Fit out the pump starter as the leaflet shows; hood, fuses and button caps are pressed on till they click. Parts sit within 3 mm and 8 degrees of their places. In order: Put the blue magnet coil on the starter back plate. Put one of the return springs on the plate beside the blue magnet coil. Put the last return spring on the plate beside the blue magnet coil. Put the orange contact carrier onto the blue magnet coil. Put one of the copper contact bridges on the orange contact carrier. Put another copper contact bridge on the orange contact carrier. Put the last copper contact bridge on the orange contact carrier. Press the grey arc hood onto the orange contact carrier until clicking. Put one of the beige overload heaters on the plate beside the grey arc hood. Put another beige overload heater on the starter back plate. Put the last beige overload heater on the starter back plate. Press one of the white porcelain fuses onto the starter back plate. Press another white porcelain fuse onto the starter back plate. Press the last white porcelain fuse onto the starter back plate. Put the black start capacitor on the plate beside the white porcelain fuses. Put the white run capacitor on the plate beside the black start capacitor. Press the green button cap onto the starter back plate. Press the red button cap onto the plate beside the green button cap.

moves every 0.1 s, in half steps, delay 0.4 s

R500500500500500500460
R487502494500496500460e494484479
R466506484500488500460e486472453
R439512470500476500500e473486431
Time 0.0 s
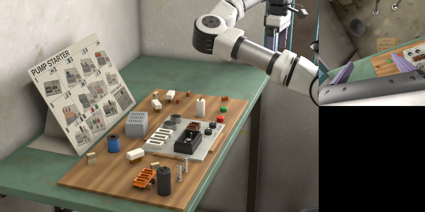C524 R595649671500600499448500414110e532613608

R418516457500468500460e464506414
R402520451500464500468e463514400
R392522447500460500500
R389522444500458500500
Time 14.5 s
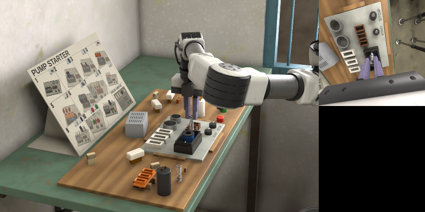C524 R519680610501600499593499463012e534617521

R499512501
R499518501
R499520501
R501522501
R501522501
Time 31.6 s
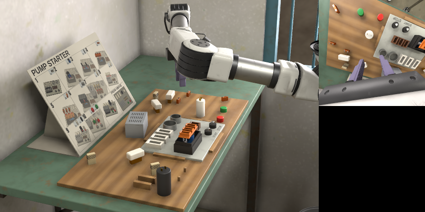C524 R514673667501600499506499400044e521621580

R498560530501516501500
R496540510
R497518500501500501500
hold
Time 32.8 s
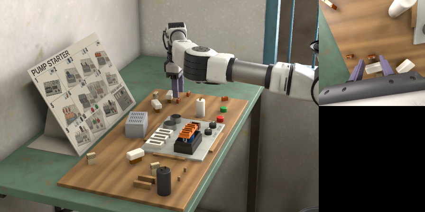C524 R512696691501600500464500407044e525634601

hold
hold
hold
hold
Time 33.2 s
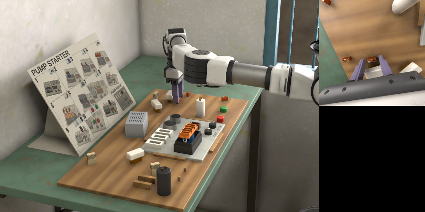C524 R512700691501600500464500407040e526636601

R500500500500500500474
hold
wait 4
R500486497
R500462494500498500500
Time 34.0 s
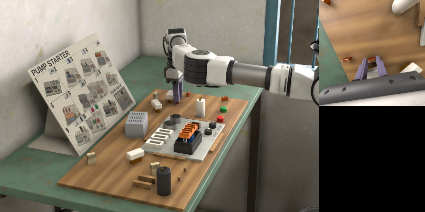C524 R512700691501600500464500407023e526636601

R500434476501488501500
R500416449500476500500
R501414418500462500500
R502428395499450499500
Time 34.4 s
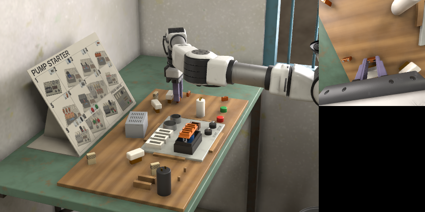C524 R512698691501600500464500407023e525635601

R502446377499442499500
R503462369499440499500
R503474364499438499500e499484371
R503484364499436499500e510486368
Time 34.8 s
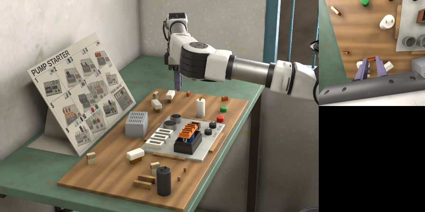C524 R512681678500600501485501401023e522626590

R503494364497434497500
R503498364497434497500
R503504364499434499500
R504512362499434499500
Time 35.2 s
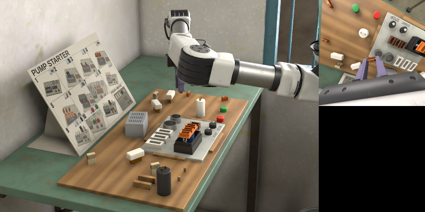C524 R513674651500600501529501404023e520620563

R503518369499438499500
R503524385499444499500
R502526411499456499500
R501528442499472499500
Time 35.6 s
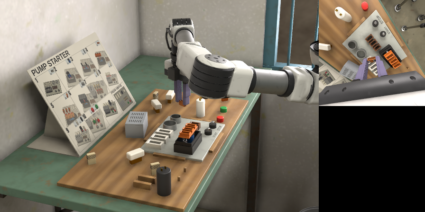C524 R513674618500600500574500433023e530617528

R501522469500486500500
hold
R500502497
hold
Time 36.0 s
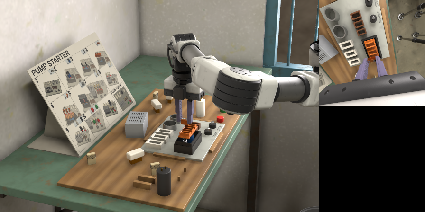C524 R514679599501600500592499460023e540618512

hold
R500506500
R500512500500498500500
R500516500
R500516500
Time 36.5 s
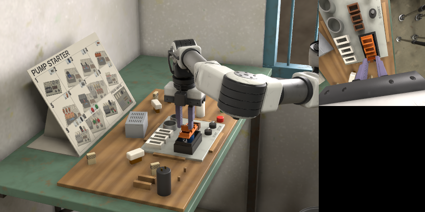C524 R514681597501600500592499462023e541618510

R500512500
hold
hold
R500500500500500500517
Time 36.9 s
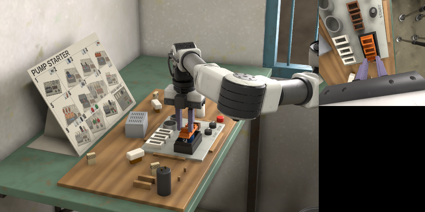C524 R514684597501600500593499463023e541620510

hold
hold
hold
hold
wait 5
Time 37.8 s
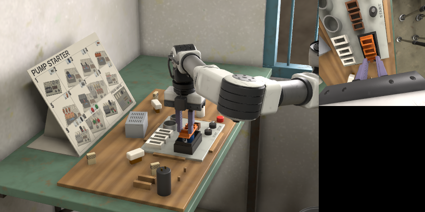C524 R514684597501600500593499463023e541620510

R500496503
R502478507
R507460517500496500500
R520454544500488500500
R531458573500482500500
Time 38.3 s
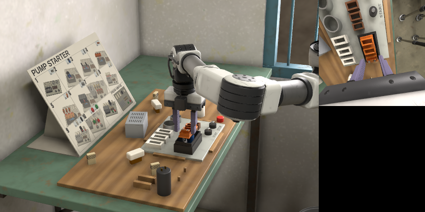C524 R514684597501600500593499463040e541620510

R541472598499478499500
R546486611500476500500
R550498616500474500500
R550506616500472500500
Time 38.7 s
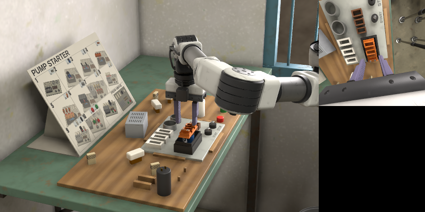C524 R516677602501600500594499466040e539616513

R550512616500472500500
R551516614500474500500
R551520614501474499500
R548524615501474499500
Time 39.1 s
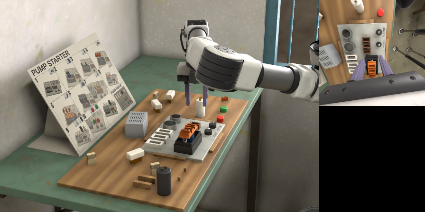C524 R525674624501600500599499483040e530609533

R548528615500474500500
R548530615501474501500
R548534612501474501500
R546538608500474500500
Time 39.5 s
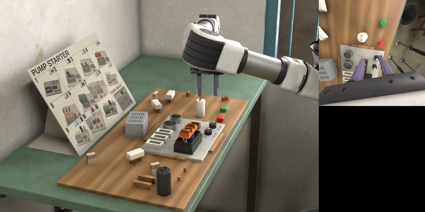C524 R536677649501600499600499504040e524607559

R541540598500478500500
R535540581500482500500
R522536554503488500500
R512530532503492500500
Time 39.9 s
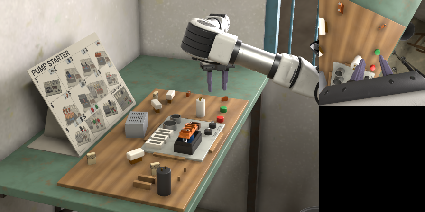C524 R546683673501600499597500523040e525610586

R504518514
hold
hold
hold
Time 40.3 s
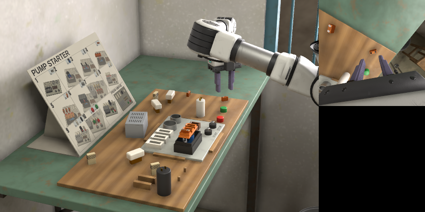C524 R554691691501600499593500536040e530616605

R499514501
R500528503
R500530503
R500524500
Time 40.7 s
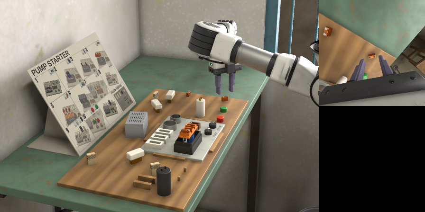C524 R555693692501600500593500537040e530617606

R500512500
R500504500
hold
hold
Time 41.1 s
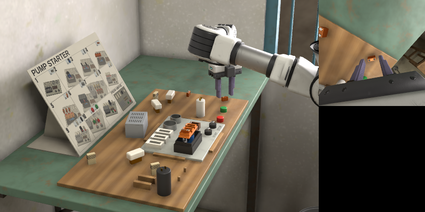C524 R555698693501600499593500537040e530620607

R500500500500500500474
hold
hold
hold
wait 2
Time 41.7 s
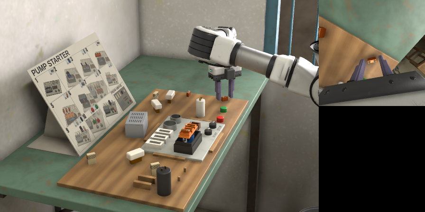C524 R555700693501600500593500537040e530620607

R497488495
R495468485500504500500
R485450463500510500500
R470444431500518500500
R457448406500522500500
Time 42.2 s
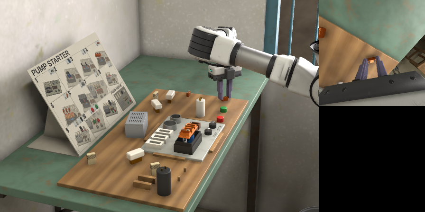C524 R555699693501600500593500537023e530620607

R452454391500526500500
R450462384500528500500e478484377
R450468381500530500500e486488370
R449474380497530500500
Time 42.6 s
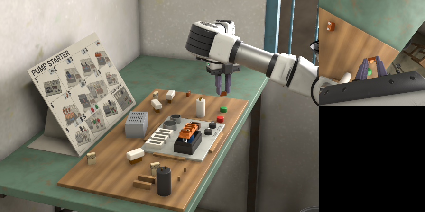C524 R551691685500600500595500530023e528614598

R447478379497530500500
R447482379500530500500
R449484377500530500500
R449488377499530499500
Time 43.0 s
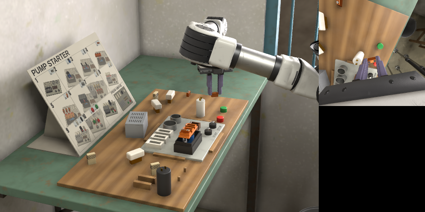C524 R541682661500600501599500511023e523610572

R447492379499530499500
R452500385500528500500
R455506396499526501500
R464514420497520500500
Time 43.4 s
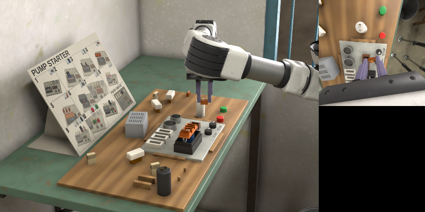C524 R530678635500600501599500489023e526609544

R477520448499512499500
R488518474500506500500
R495510490
hold
